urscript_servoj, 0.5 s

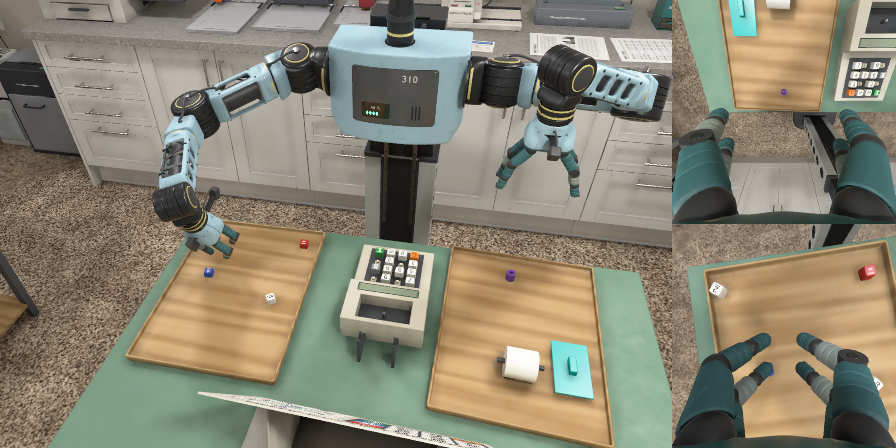R joints 68 56 -72 80 92 -109 -58, 437 -342 82, -42 7 -90, 14 99 1, 26, tips 19 -21 131, 19 21 131, -19 21 131, -19 -21 131. L joints 105 77 -73 120 -70 115 -42, 357 312 300, 0 0 -100, 0 -100 0, 112, tips 19 66 131, 19 -66 131, -19 -66 131, -19 66 131. Torso joints 727. Base. Camera 1225 159 909, -73 -20 -66, -24 97 -4
servoj([1.1910, 0.9755, -1.2508, 1.3998, 1.6031, -1.9087, -1.0055]) # right
rq_move(197) # right
set_thumb([0.019, -0.021, 0.131]) # right
set_index([0.019, 0.021, 0.131]) # right
set_middle([-0.019, 0.021, 0.131]) # right
set_ring([-0.019, -0.021, 0.131]) # right
servoj([1.8297, 1.3471, -1.2785, 2.0997, -1.2222, 2.0008, -0.7323]) # left
rq_move(0) # left
set_thumb([0.019, 0.066, 0.131]) # left
set_index([0.019, -0.066, 0.131]) # left
set_middle([-0.019, -0.066, 0.131]) # left
set_ring([-0.019, 0.066, 0.131]) # left
set_torso([0.727])
set_base([0.000, 0.000, 0.0000])

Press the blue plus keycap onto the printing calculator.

servoj([1.1904, 0.9451, -1.2948, 1.2968, 1.4781, -1.8941, -1.2984]) # right
